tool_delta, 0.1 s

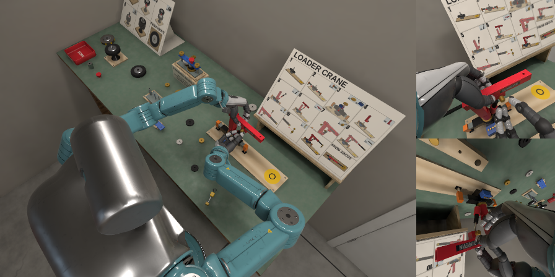R 117 865 550, 73 1 68, -50 69 53, 24, tips 15 28 124, 24 66 125, 7 67 125. L 132 841 599, 25 92 -31, -75 -2 -67, 15, tips 15 -31 124, 24 -61 125, 6 -61 125. Base. Camera 1043, 0 85 52, 100 0 0

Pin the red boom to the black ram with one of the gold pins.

R500500500500500500492t500505500i500495500m500495500 L500500500500500500485t501484495i499507498m499508497 B500500500
